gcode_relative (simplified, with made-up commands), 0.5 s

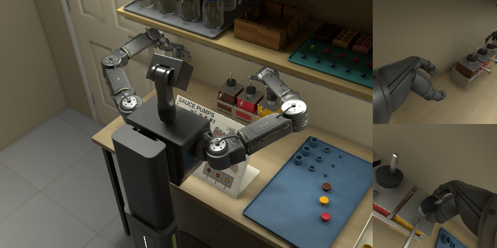R 625 -116 200, -1 0 -100, 100 0 -1, 39, tips 12 14 104, 20 66 105, 5 66 105, -8 34 49, -17 33 44. L 580 359 243, -16 -62 -76, -97 26 0, 49, tips 13 -8 104, 20 -70 106, 5 -70 106, -8 -34 55, -18 -33 50. Base. Camera -766 -805 1391, 56 50 -66, 62 -78 -6

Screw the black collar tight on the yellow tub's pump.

T1 G91 G1 X-0.1 Y-0.4 Z-0.1 A0.0 B0.0 C0.0 S47.2
T1 M100 (thumb) -1.6 -18.7 3.1
T1 M100 (index) 1.4 13.9 1.8
T1 M100 (middle) 0.1 10.7 2.1
T1 M100 (ring) 0.0 0.9 -0.9
T1 M100 (little) 0.0 1.0 0.1
T2 G91 G1 X0.0 Y0.0 Z0.0 A0.0 B0.0 C0.0 S48.8
